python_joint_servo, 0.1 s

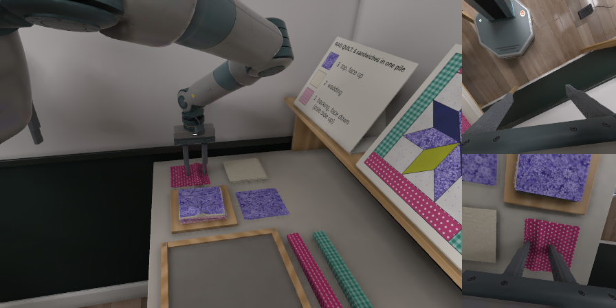R joints 70 27 -112 77 -103 57 -142, 620 -193 15, 0 0 -100, -33 94 0, 45. L joints 26 43 -34 128 56 -115 55, 443 277 193, 0 0 -100, 0 100 0, 128. Torso joints 855. Base. Camera -222 -438 598, 85 13 -51, 15 -99 1
right.servo_j([1.227, 0.479, -1.947, 1.347, -1.795, 0.990, -2.486])
right.gripper.move(0.045)
left.servo_j([0.450, 0.745, -0.590, 2.236, 0.974, -2.009, 0.957])
left.gripper.move(0.128)
torso.move(0.855)
base.move(0.000, 0.000, 0.000)

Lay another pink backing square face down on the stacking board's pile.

right.servo_j([1.227, 0.478, -1.947, 1.346, -1.794, 0.990, -2.487])
